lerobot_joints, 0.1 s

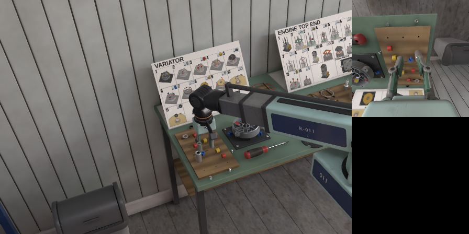R joints 61 79 68 68 0 -79 29, 335 -511 89, 0 0 -100, 100 0 0, 35. Torso joints 673. Base. Camera 714 546 1120, -20 -76 -62, -94 33 -11
{"j1.pos": 60.8, "j2.pos": 78.9, "j3.pos": 68.0, "j4.pos": 68.0, "j5.pos": 0.1, "j6.pos": -78.7, "j7.pos": 29.0, "grip.pos": 36, "t1.pos": 672.9, "forward.pos": 0.0, "left.pos": 0.0, "turn_left.pos": 0.0}

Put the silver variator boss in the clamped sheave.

{"j1.pos": 59.5, "j2.pos": 78.5, "j3.pos": 82.8, "j4.pos": 82.8, "j5.pos": 0.1, "j6.pos": -78.4, "j7.pos": 30.3, "grip.pos": 36, "t1.pos": 673.0, "forward.pos": 0.0, "left.pos": 0.0, "turn_left.pos": 0.0}
